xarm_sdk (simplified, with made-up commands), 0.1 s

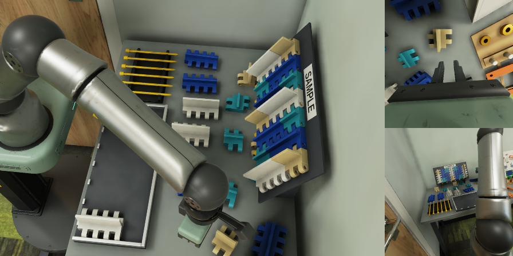R 566 -277 900, -1 0 -100, -39 -92 0, 22. Base. Camera 571 -529 1695, -5 53 -84, 99 10 0
arm.set_servo_cartesian([566.2, -277.3, 900.0, 179.8, 0.4, -23.2])
arm.set_gripper_position(170)
base.move(0.0, 0.0, 0.0)

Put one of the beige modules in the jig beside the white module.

arm.set_servo_cartesian([606.4, -278.7, 894.1, 180.1, -0.1, -27.5])
